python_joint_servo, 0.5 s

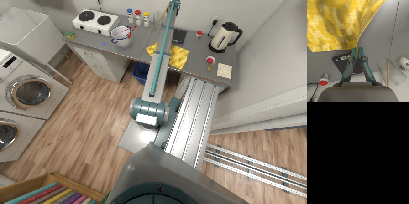R joints 78 92 187 189 6 -92 16, 243 -816 161, 11 1 -99, 99 -8 11, 2. Torso joints 711. Base. Camera -23 119 825, 15 -33 -93, -92 -40 0
arm.servo_j([1.368, 1.614, 0.187, 0.189, 0.108, -1.599, 0.285])
arm.gripper.move(0.002)
torso.move(0.711)
base.move(0.000, 0.000, 0.000)

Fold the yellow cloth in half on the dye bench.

arm.servo_j([1.565, 1.570, 0.192, 0.193, 0.378, -1.659, -0.192])
arm.gripper.move(0.000)
